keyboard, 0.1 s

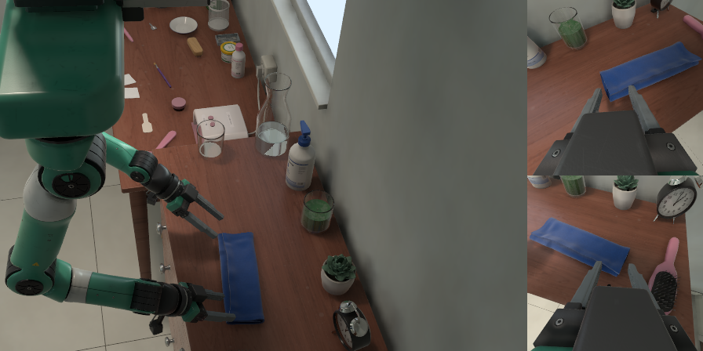R 1 1399 869, 67 66 34, 45 0 -89, 50. L -30 1400 1109, 73 66 -16, -22 0 -98, 50. Base. Camera 2420, 5 74 68, 100 -7 0

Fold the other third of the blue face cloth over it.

R> a2 r9 L> a2 r9 w1
